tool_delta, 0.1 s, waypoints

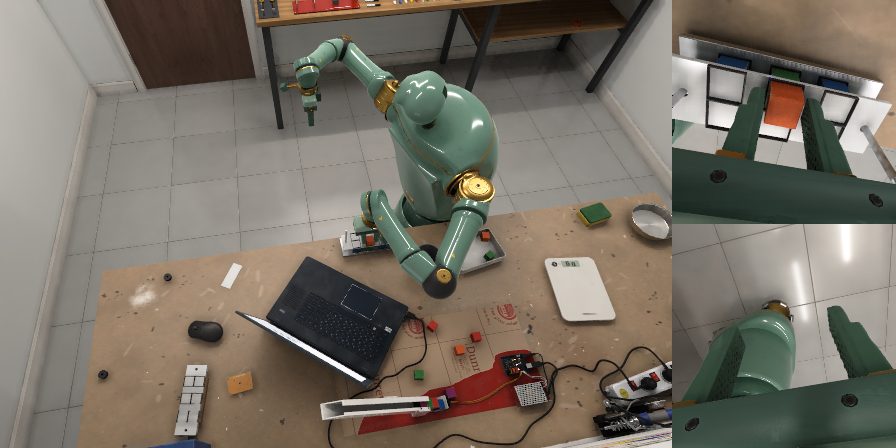R -98 1124 1184, 0 100 0, -17 0 99, 68. L 115 1210 693, 0 100 0, -99 0 -17, 31. Base. Camera 2036, 0 85 53, 100 0 0

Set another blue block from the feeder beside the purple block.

R500499500500501500500 L502499476500500500500 B500500500
